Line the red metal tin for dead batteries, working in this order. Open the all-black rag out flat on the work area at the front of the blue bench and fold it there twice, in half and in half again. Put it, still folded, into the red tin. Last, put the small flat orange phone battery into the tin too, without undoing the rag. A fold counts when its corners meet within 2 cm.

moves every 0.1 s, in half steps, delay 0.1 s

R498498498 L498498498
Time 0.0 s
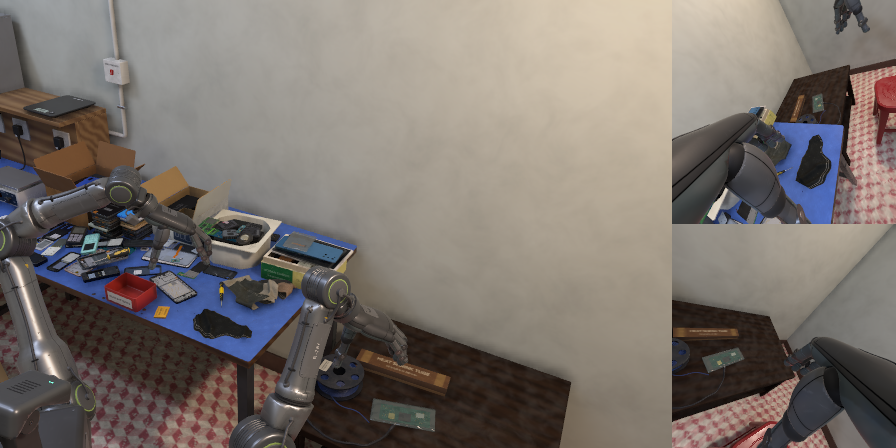C529 R529716495500600500595500532114t518487647i525624648m505625649r485625645l467623622e478725437 L411706565500600499405500468114t518513647i525376648m505376649r485375645l467377622e310689552

R498496498 L498496498
R498490498e498492502 L498490498e502492502
R498482498e500484502 L498480498e502482502
R498472496e500474500 L498470496e502472502
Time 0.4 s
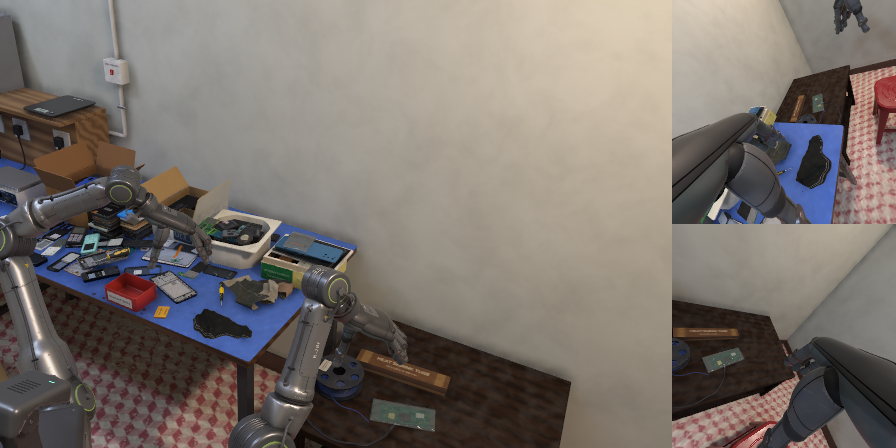C529 R529715495500600500595500532114t518487647i525624648m505625649r485625645l467623622e477725437 L411706565500600499405500468114t518513647i525376648m505376649r485375645l467377622e310689552

R498462496e500466502 L498462496e502464502
R498454496e498454502 L500454498e504454502
R500444498e496444500 L500444498e504446498
R500436498e494434500 L500436498e506440494
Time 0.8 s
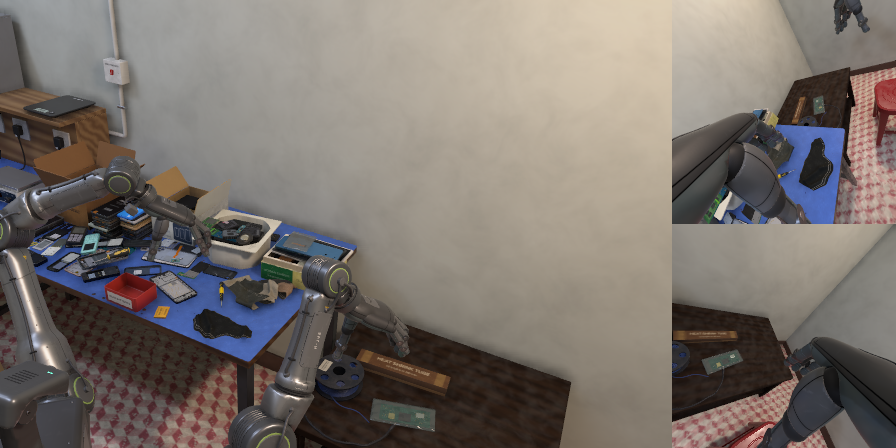C529 R529708495500600500595500532114t518487647i525624648m505625649r485625645l467623622e478719437 L411699565500600499405500468114t518513647i525376648m505376649r485375645l467377622e310683552

R498434498e494432500 L498434496e504440494
R498436496e496436500 L498436496e504442496
R498442496e498444502 L498442498e504446500
R498446496e498448502 L498446498e504448502
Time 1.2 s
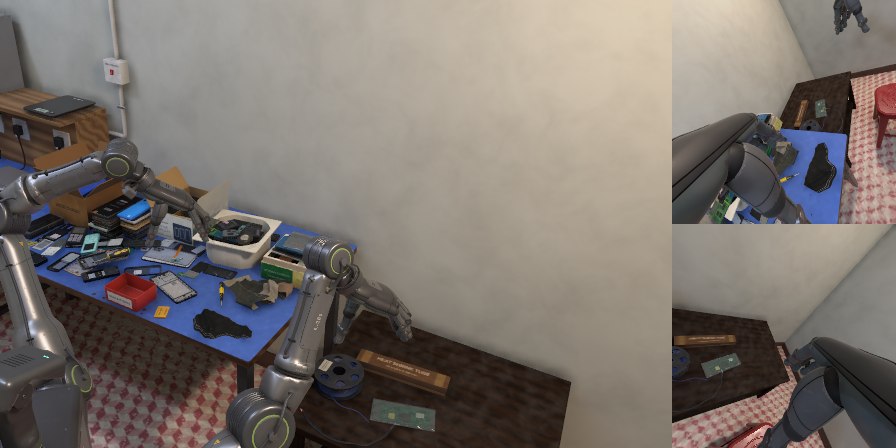C529 R529696495500600500595500532114t518487647i525624648m505625649r485625645l467623622e477705436 L411687565500600499405500468114t518513647i525376648m505376649r485375645l467377622e310670550

R498450498e500452502 L500450498e502450504
R498448498e500450502 L498448498e502450504
R498446498e498446502 L498446496e504448502
R498446496e498448502 L498446496e502448502
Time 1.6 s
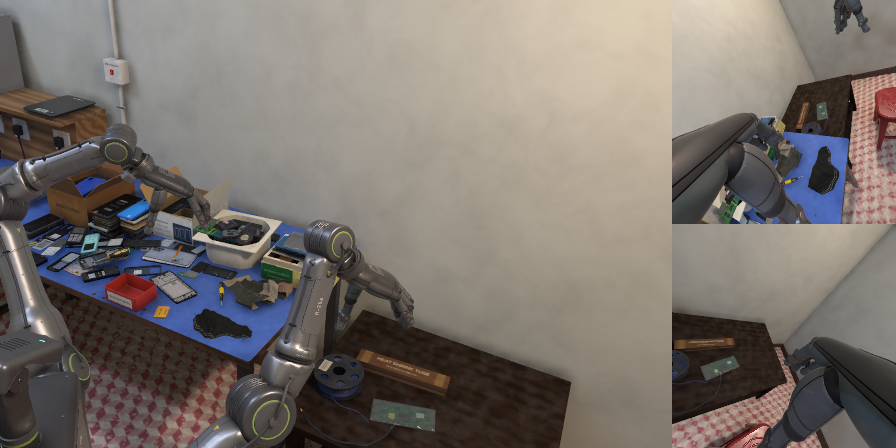C529 R529689495500600500595500532114t518487647i525624648m505625649r485625645l467623622e477699436 L411679566500600499405500468114t518513647i525376648m505376649r485375645l467377622e310664550

R498444496e498446500 L498444496e504446500
R498446496e500448502 L500446498e504448502
R498448498e500450502 L500448498e504448504
R498446498e498448502 L498446498e504448504
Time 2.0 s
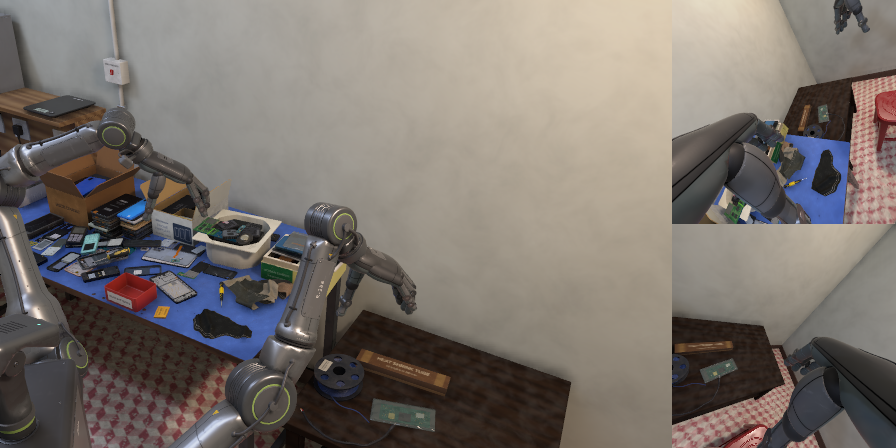C529 R529679495500600500595500532114t518487647i525624648m505625649r485625645l467623622e477689436 L411670565500600499405500468114t518513647i525376648m505376649r485375645l467377622e310655550

R498448498e500448502 L498446498e502448504
R498444496e498446502 L498444496e502446502
R498442496e498444500 L498444496e504446500
R498446496e498446502 L498446496e504448502
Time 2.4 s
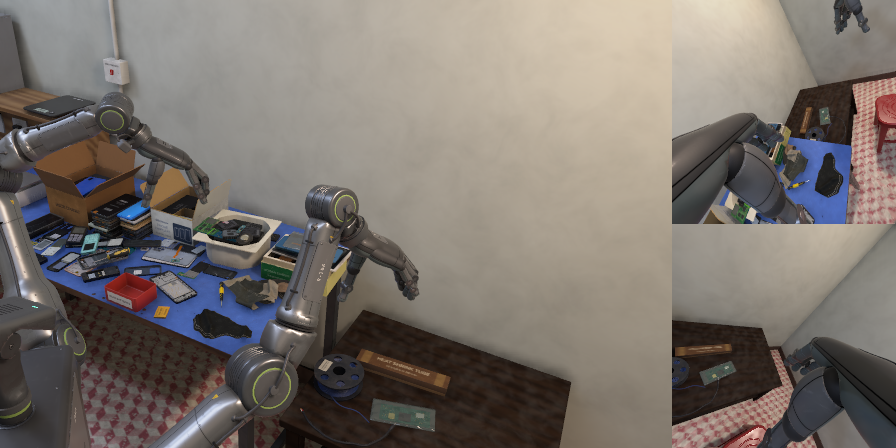C529 R529670495500600500595500532114t518487647i525624648m505625649r485625645l467623622e477680436 L411661565500600499405500468114t518513647i525376648m505376649r485375645l467377622e310646550

R498446496e498446502 L498446498e504448500
R498448496e498450502 L498448498e504450502
R498448498e498448502 L498448498e504448502
R498448496e498448502 L498448496e504448502
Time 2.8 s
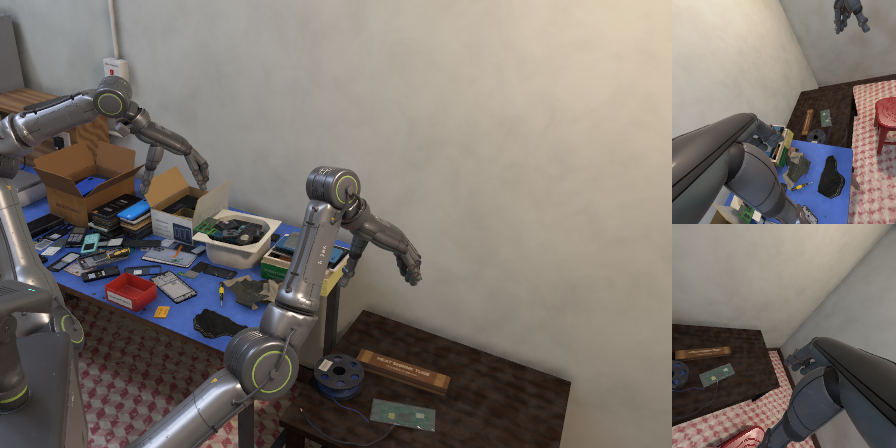C529 R529661495500600500595500532114t518487647i525624648m505625649r485625645l467623622e477671436 L411652566500600499405500468114t518513647i525376648m505376649r485375645l467377622e310636550

R498448496e498450502 L498448496e504448502
R498450496e500452502 L498448496e504450504
R498450496e500450502 L498448496e502450504
R498448498e498448502 L498446498e504448502
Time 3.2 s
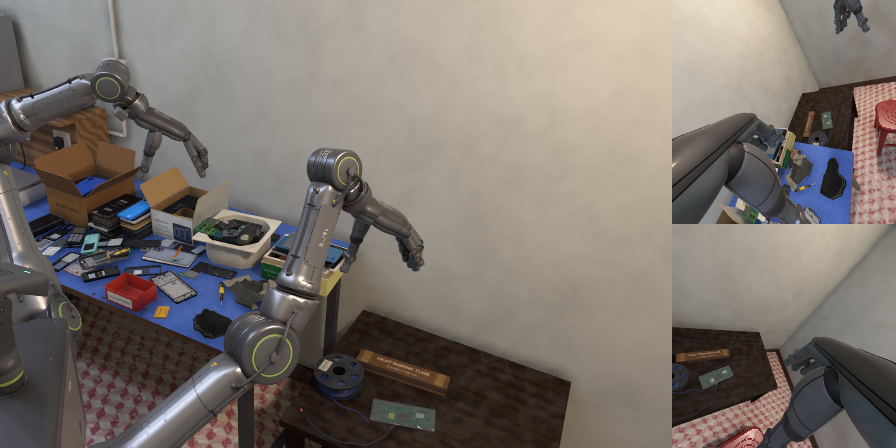C529 R529651495500600500595500532114t518487647i525624648m505625649r485625645l467623622e477660436 L411642565500600499405500468114t518513647i525376648m505376649r485375645l467377622e310626550

R498446498e498446502 L498446498e504448502
R498446498e498448502 L498446498e504448502
R498448496e500450502 L498450496e504450504
R498454496e502458502 L498454496e502454508
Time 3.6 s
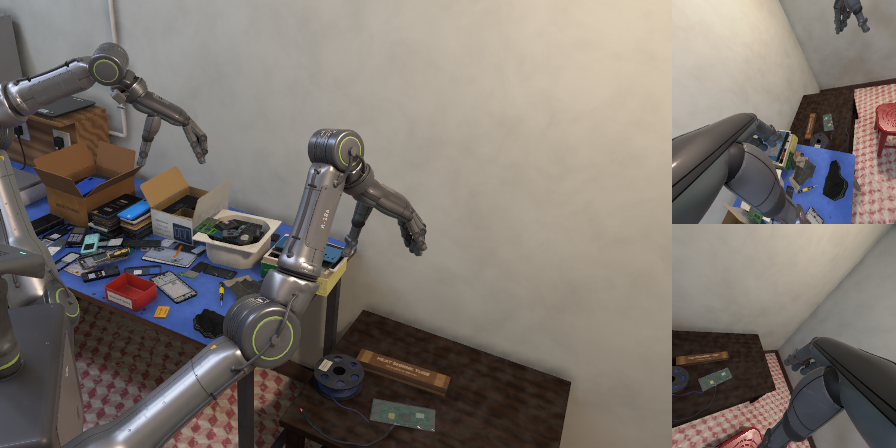C529 R529643495500600500595500532114t518487647i525624648m505625649r485625645l467623622e477654436 L411634566500600499405500468114t518513647i525376648m505376649r485375645l467377622e310619550

R498462496e506466502 L500462496e502460512
R498472496e504474502 L498470496e502468510
R498482496e502482502 L498480498e502480506
hold
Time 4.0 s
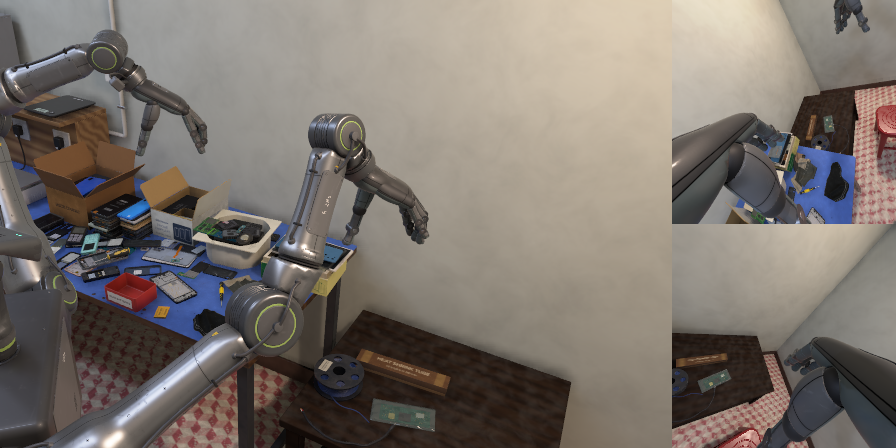C529 R529637495500600500595500532114t518487647i525624648m505625649r485625645l467623622e478647437 L411628565500600499405500468114t518513647i525376648m505376649r485375645l467377622e309611552

hold
L498496496
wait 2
R498496496 L498496496
R498492498e498492502 L498492498e504492502
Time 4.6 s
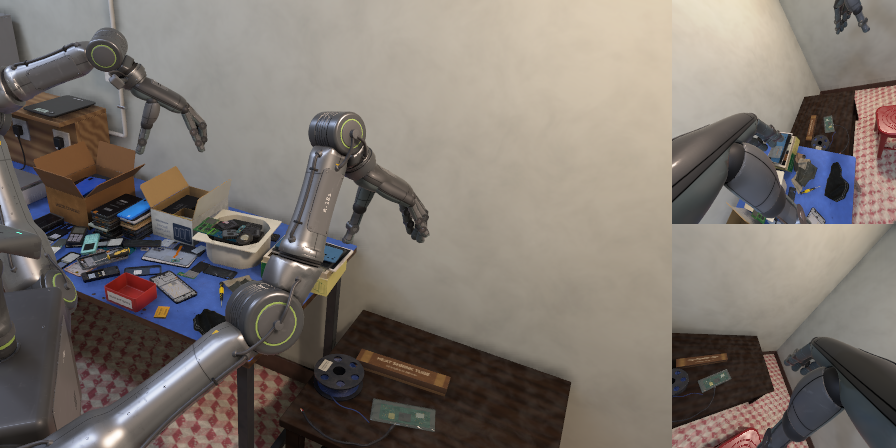C529 R529637495500600500595500532114t518487647i525624648m505625649r485625645l467623622e478646437 L411628565500600499405500468114t518513647i525376648m505376649r485375645l467377622e309611552

R498484498e498484502 L498484498e504484502
R498474496e498474502 L498472496e504474502
R498464496e498466502 L498464496e504466502
R498454496e498456502 L498454496e504456502
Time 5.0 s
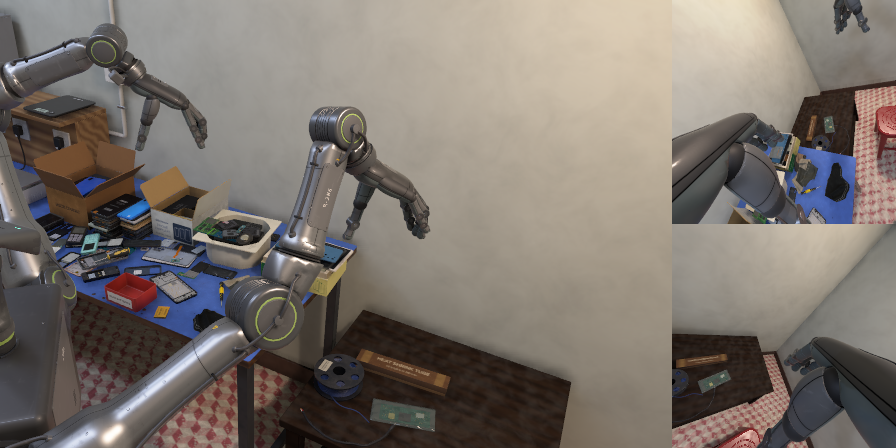C529 R529634495500600500595500532114t518487647i525624648m505625649r485625645l467623622e478644437 L411625566500600499405500468114t518513647i525376648m505376649r485375645l467377622e310609552

R498446496e496446502 L498446496e504448500
R498438496e494436502 L498438496e506442496
R498434496e492432500 L498434496e506438492
R498436496e492434500 L498436496e506440494
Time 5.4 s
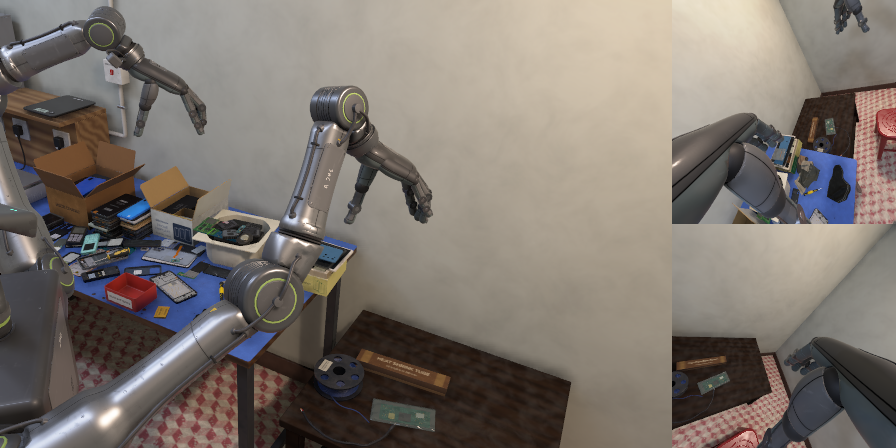C529 R529625495500600500595500532114t518487647i525624648m505625649r485625645l467623622e477635436 L411615565500600499405500468114t518513647i525376648m505376649r485375645l467377622e310600551

R498442496e496440502 L498440496e506444498
R498444496e498446502 L498446498e504446502
R498446496e498446502 L498446498e504448504
R496444496e498446502 L498446498e504446502
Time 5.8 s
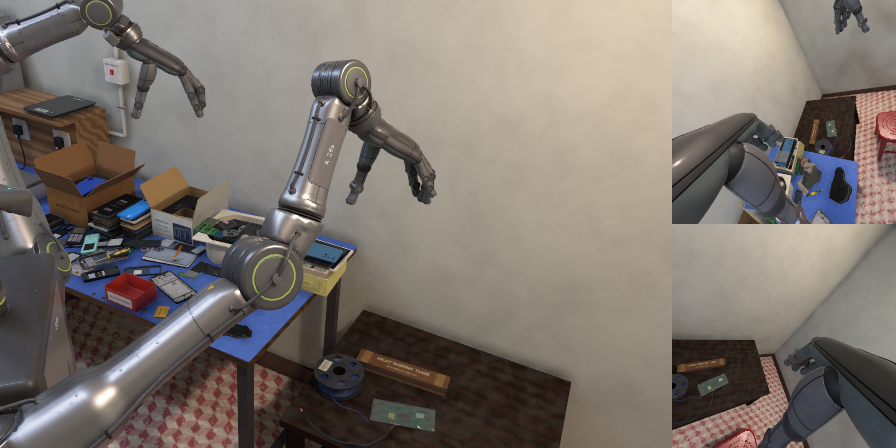C529 R530613495500600500595500532114t518487647i525624648m505625649r485625645l467623622e477622436 L411604566500600499405500468114t518513647i525376648m505376649r485375645l467377622e310588550

R496448496e498448502 L498446496e504448502
R496448496e500450502 L498448496e504448502
R498448496e498448502 L498446496e504448502
R498448496e498448502 L498448496e504448504
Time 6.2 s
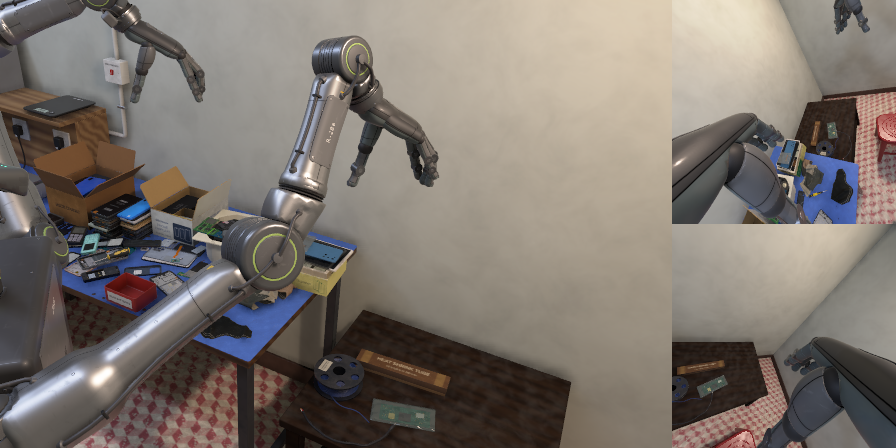C529 R529606495500600500595500532114t518487647i525624648m505625649r485625645l467623622e477616436 L411596566500600499405500468114t518513647i525376648m505376649r485375645l467377622e310581550

R498444496e496444502 L498444496e504446500
R498446496e498446502 L498446496e504448502
R498444496e496442502 L498444496e504446500
R498446496e498446502 L498446496e504448502
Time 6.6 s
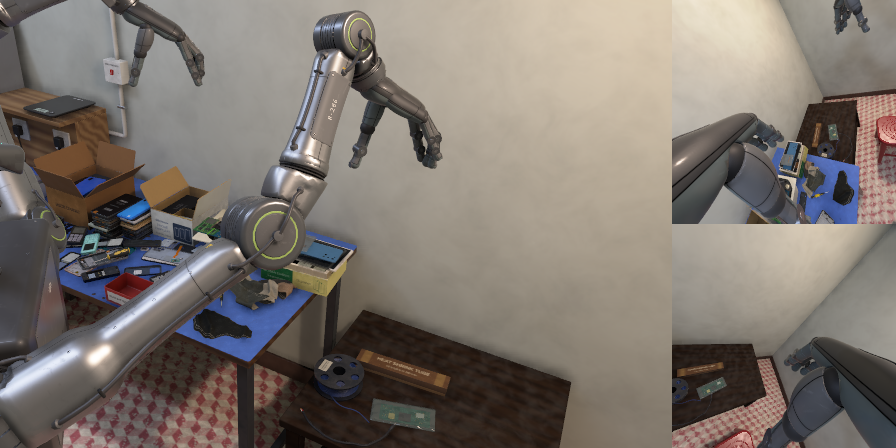C529 R529597495500600500595500532114t518487647i525624648m505625649r485625645l467623622e477607436 L411587566500600499405500468114t518513647i525376648m505376649r485375645l467377622e310572550

R498448496e498448502 L498448496e504448504
R498446496e498448502 L498446496e504448502
R496446496e498444502 L498444496e504446502
R496444496e496442502 L498442496e504444500
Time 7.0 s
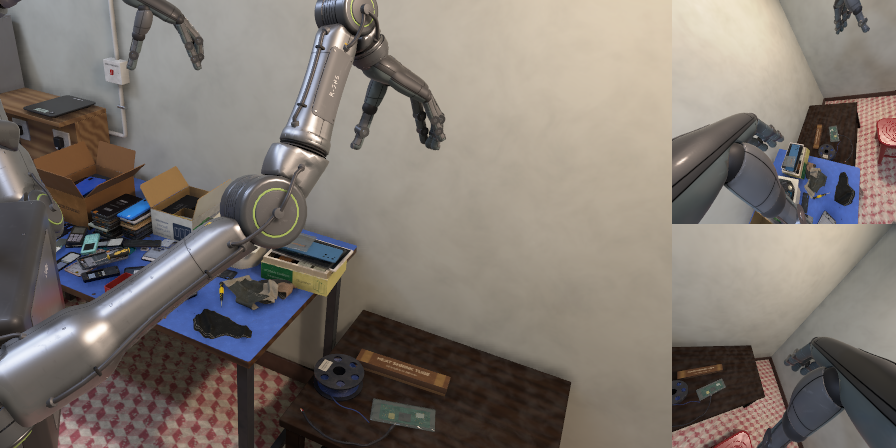C529 R530588495500600500595500532114t518487647i525624648m505625649r485625645l467623622e477598436 L411578566500600499405500468114t518513647i525376648m505376649r485375645l467377622e310563550

R496446496e498448502 L498446496e504448504
R498444496e498446502 L498446496e504446504
R498444496e498444502 L498444496e504446504
R498444496e498442502 L498442496e504444502
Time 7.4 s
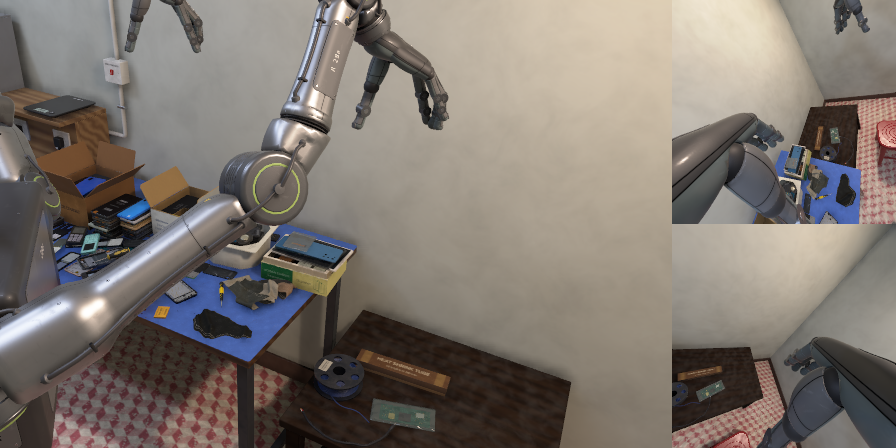C529 R529578495500600500595500532114t518487647i525624648m505625649r485625645l467623622e477588436 L411569565500600499405500468114t518513647i525376648m505376649r485375645l467377622e310554550

R498444496e498444502 L498444496e504446502
R498444496e498444502 L498444496e504446502
R498444496e498444502 L498444496e504446502
R496444496e498444502 L498444496e504446502
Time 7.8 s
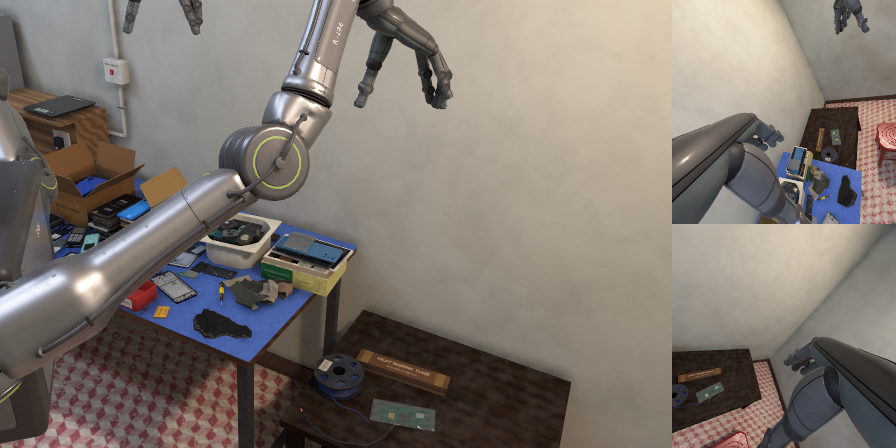C529 R530569495500600500595500532114t518487647i525624648m505625649r485625645l467623622e477579436 L411559566500600499405500468114t518513647i525376648m505376649r485375645l467377622e310544550

R496448494e500450502 L498448496e504448506
R496456494e504458502 L496454496e502454512
R498464496e504468502 L496464496e502462512
R498476496e502476502 L498474496e502474508
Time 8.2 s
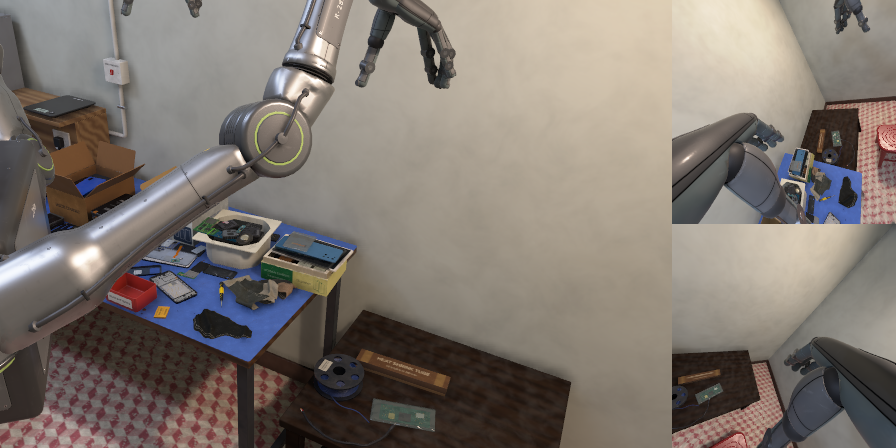C529 R529560495500600500595500532114t518487647i525624648m505625649r485625645l467623622e477570436 L411551565500600499405500467114t518513647i525376648m505376649r485375645l467377622e310535551

R498486496 L498484498e504484504
R498492496
L498494496
hold
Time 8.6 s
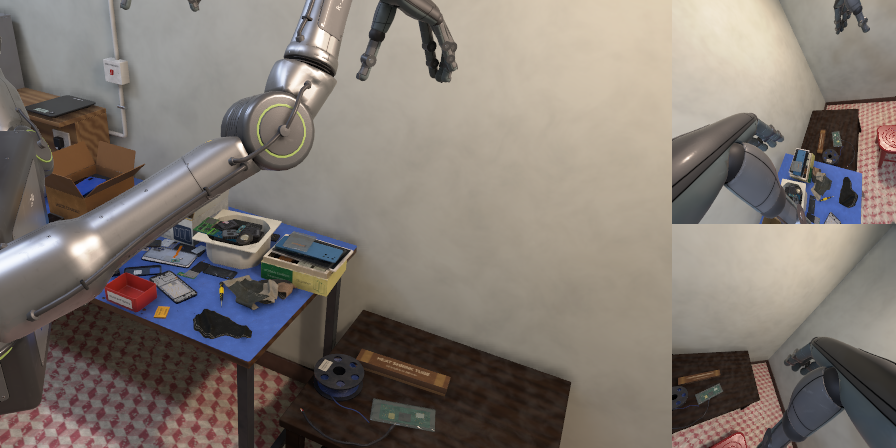C529 R530558495500600500595500532114t518487647i525624648m505625649r485625645l467623622e478568437 L411549566500600499405500468114t518513647i525376648m505376649r485375645l467377622e309532552

hold
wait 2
Li499500500m500510500r500503500
Li496500500m500536493r500529500l501512505
Li494500500m501562468r501564480l505547505
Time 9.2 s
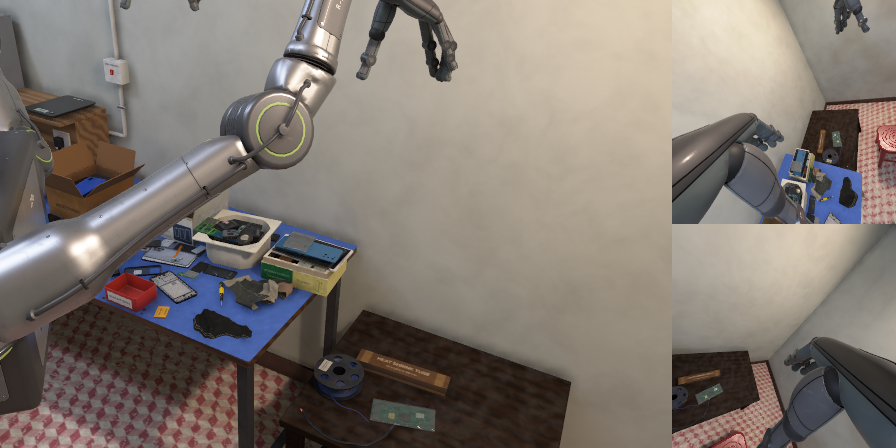C529 R530558495500600500595500532114t518487647i525624648m505625649r485625645l467623622e478567437 L411549566500600499405500468114t518513647i525376648m505378649r485376645l467377622e309532552

Li494500499m502558450r503569450l508573480
Lm503534450r503544437l507560449
Ll503529449
Li500496499l501504470
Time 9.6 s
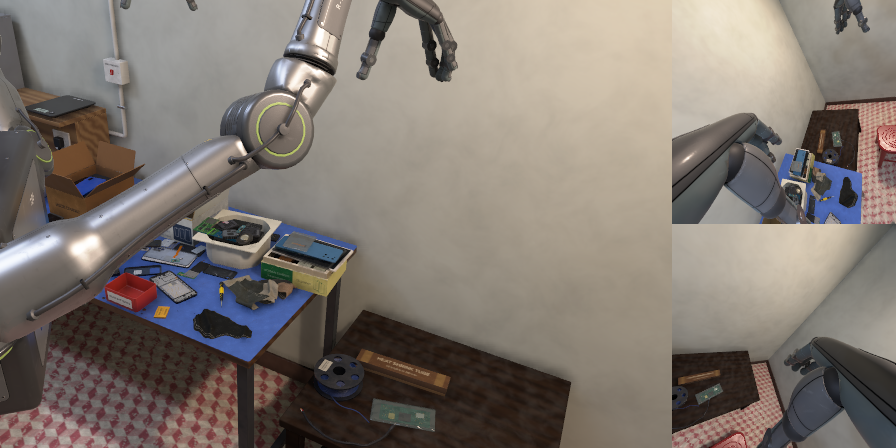C529 R530558495500600500595500532114t518487647i525624648m505625649r485625645l467623622e478567437 L411548566500600499405500467082t518513647i518380649m507446601r488451598l474451604e309532552

Lm500500496r500499496l501499492
Lr500500498l501500498
L498500498l501500498
L498502500
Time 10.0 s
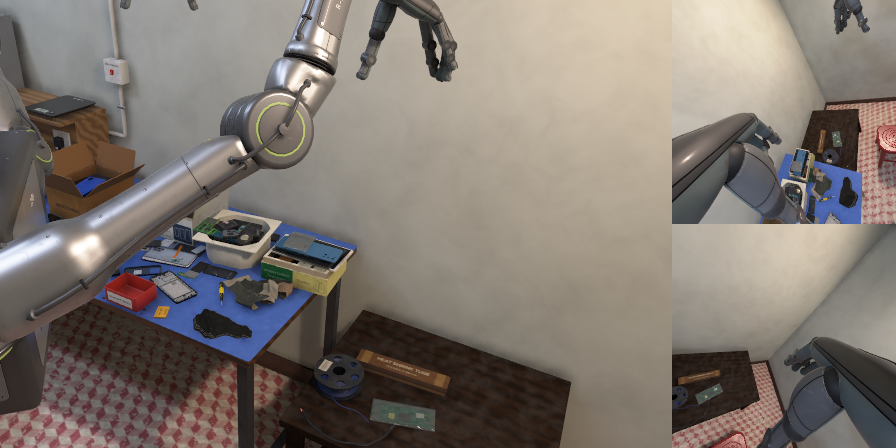C529 R530558495500600500595500532114t518487647i525624648m505625649r485625645l467623622e478567437 L411548566500600499405500468083t518513647i518377648m507448588r488452579l475455574e309532552

L500506502502502502500
L502512506l500499499
L504518512502504502500l500499499
L506522516502504504500l500499499
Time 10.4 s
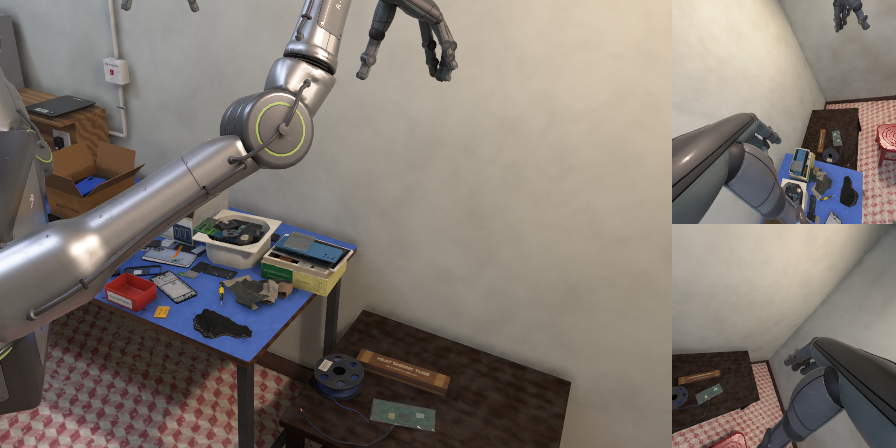C529 R529558495500600500595500532114t518487647i525624648m505625649r485625645l467623622e478567436 L411550567499600500405499468083t518513647i518377648m507448588r488452579l475455573e310532553

L505528520502506504500l500499499
L507534524502506506500
L509540526502508506500
L511544530502508506500
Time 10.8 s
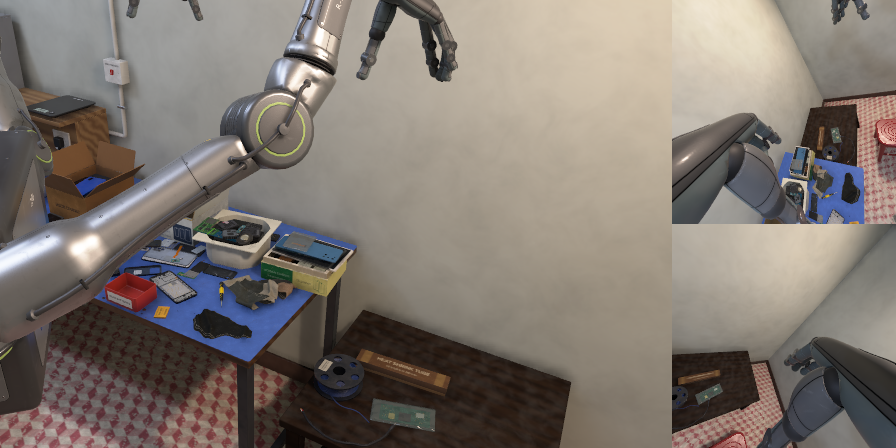C529 R530558495500600500595500532114t518487647i525624648m505625649r485625645l467623622e478567436 L413556571496600501404497472083t518513647i518377648m507448588r488452579l474453571e312536559

L513550532504508506500
L513556532504510508500
L513562534504512508500
L515566536504512508500
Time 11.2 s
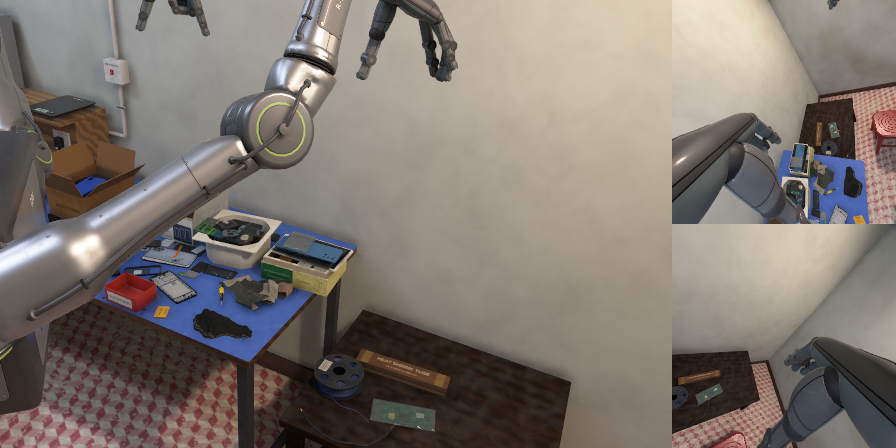C529 R530558495500600500595500532114t518487647i525624648m505625649r485625645l467623622e478567436 L415564577493600502403493476083t518513647i518377648m507448588r488452579l474453571e314540565

L515572536504512508500
L517578536504514508500
L517584536504516508500
L517588534504516508500
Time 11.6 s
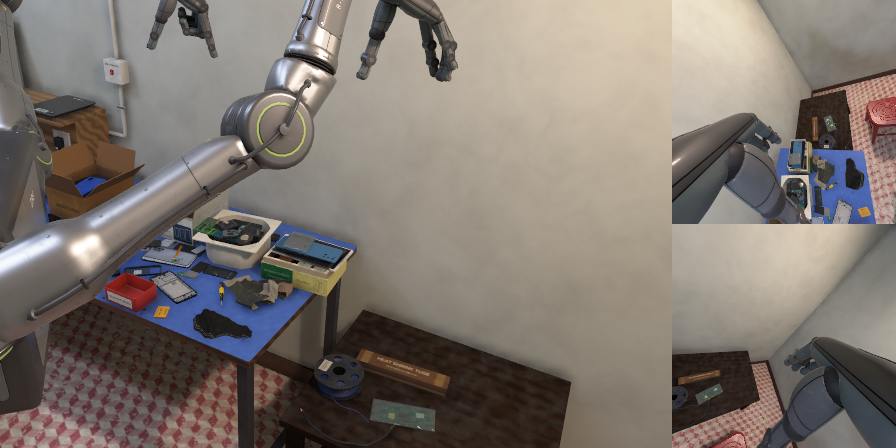C529 R530558495500600500595500532114t518487647i525624648m505625649r485625645l467623622e478567436 L418576584488599505402489484083t518513647i518377648m507448588r488452579l474453571e318548575

L517592534506516508500
L517596530506518506500
L517600528506518506500
L517604524504520506500
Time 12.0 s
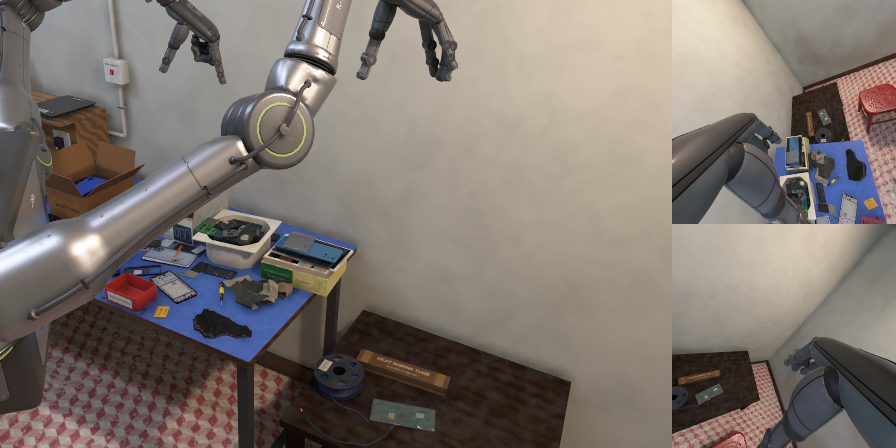C529 R530558495500600500595500532114t518487647i525624648m505625649r485625645l467623622e478567436 L422595592483598509401484495083t518513647i518377648m507448588r488452579l474453571e325564588

L515608522504520506500e527576545
L516610516504520506500e525588541
L516612512504520504500e525598541
L514614508504520502500e525602541
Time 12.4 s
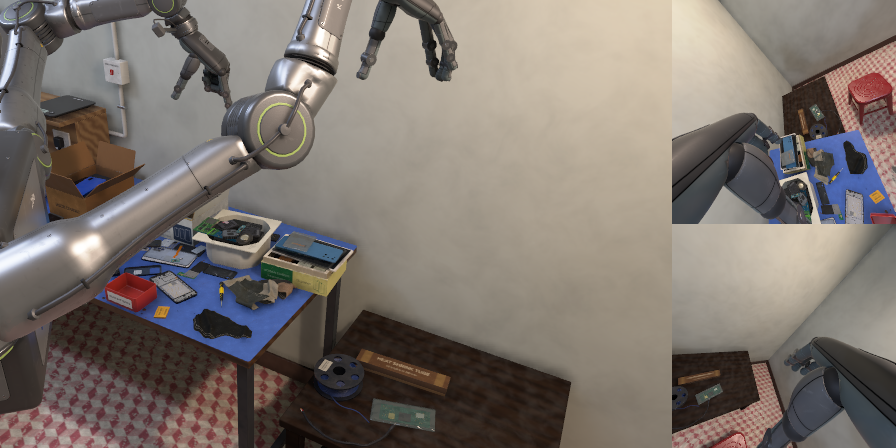C529 R530558495500600500595500532114t518487647i525624648m505625649r485625645l467623622e478567436 L425614596481597513402480506083t518513647i518377648m507448588r488452579l474453571e329577595

L514614504504520502500e525612537
L514612500504520500500
L514612496504520500500
L514612492504520500500
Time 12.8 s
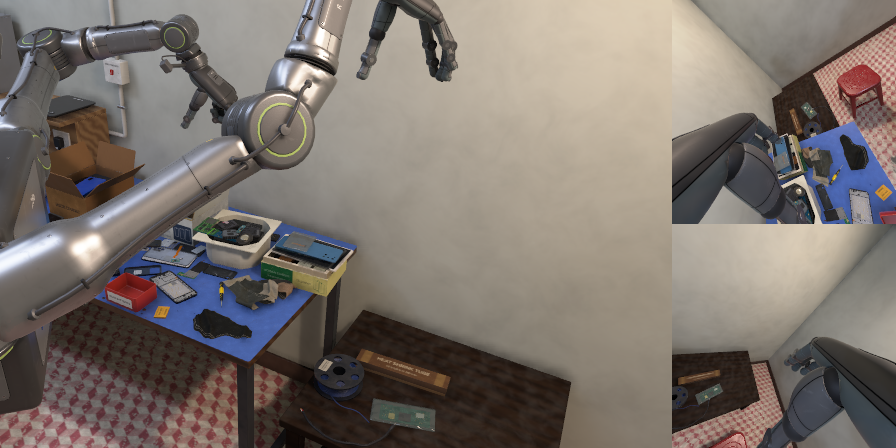C529 R530558495500600500595500532114t518487647i525624648m505625649r485625645l467623622e478567436 L428632598481597516404478516083t518513647i518377648m507448588r488452579l474453571e331590599

L514610490502518498500
L516608488498518496500
L516606486496516496500
L514606484494514494500
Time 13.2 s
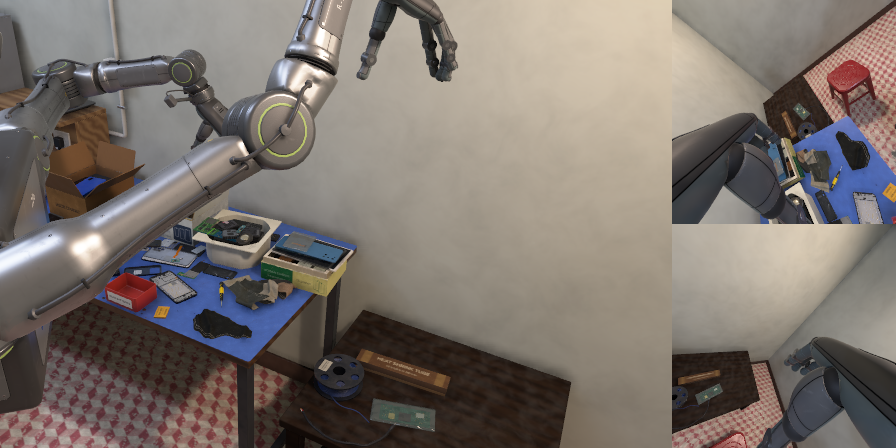C529 R530558495500600500595500532114t518487647i525624648m505625649r485625645l467623622e478567436 L432652597483597519406479527083t518513647i518377648m507448588r488452579l474453571e334609602

L512604484492512494500
L512604482490512494500
L511602480490510494500
L511600476492510494500
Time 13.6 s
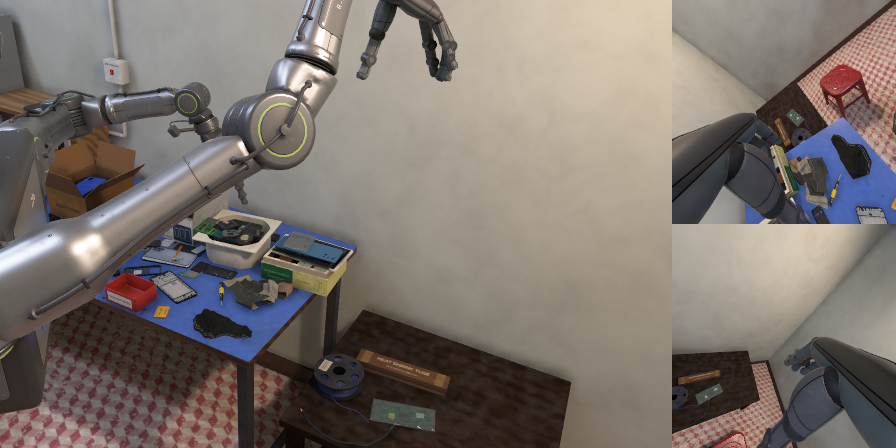C529 R530558495500600500595500532114t518487647i525624648m505625649r485625645l467623622e478567436 L435671595488598515408483535083t518513647i518377648m507448588r488452579l474453571e336629601

L507596474492508494500
L505594472492508494500
L503590470492508494500
L503588468494508496500
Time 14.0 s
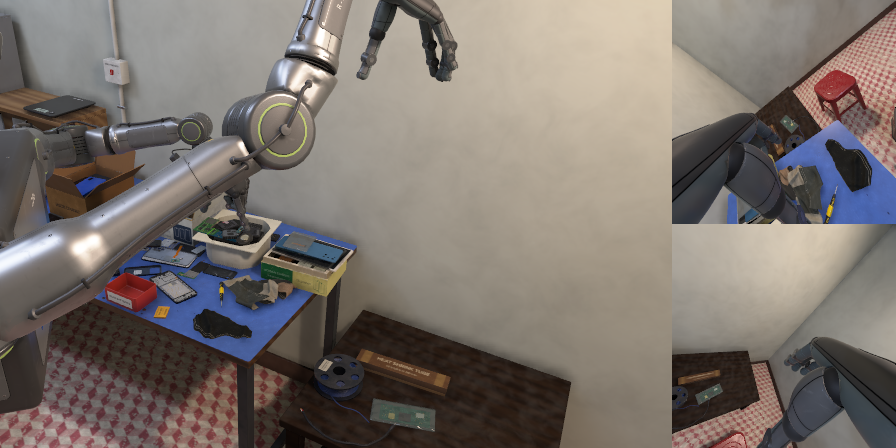C529 R530558495500600500595500532114t518487647i525624648m505625649r485625645l467623622e478567436 L437688591492599510410488541083t518513647i518377648m507448588r488452579l474453571e336646596

L503582466494506496500
L501578466494506496500
L499574466494504496500
L499568466494504496500
